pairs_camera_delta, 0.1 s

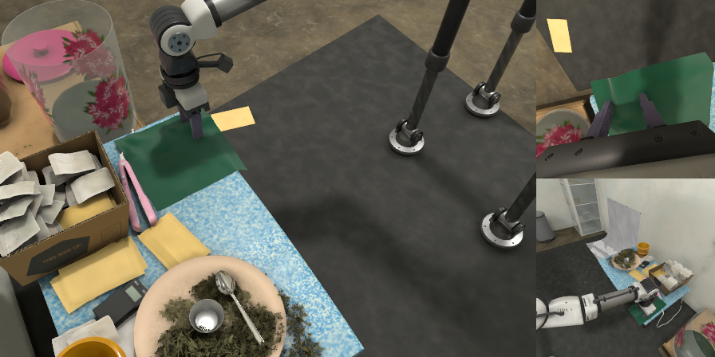R -157 -112 978, 1 60 80, 53 67 -52, 46. Camera 737, -1 -59 -81

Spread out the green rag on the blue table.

noop
